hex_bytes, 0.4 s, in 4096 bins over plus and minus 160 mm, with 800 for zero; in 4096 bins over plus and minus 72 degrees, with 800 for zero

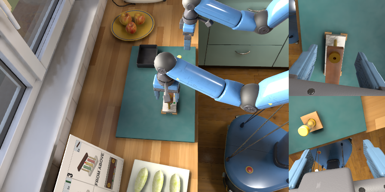R 118 904 865, 0 100 0, 26 0 97, 94. L -2 891 539, 0 100 0, -98 0 21, 70. Camera 1066, -9 85 52, 99 11 0

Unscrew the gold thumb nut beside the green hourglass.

80080080080080080000079680D8127F87F898A416
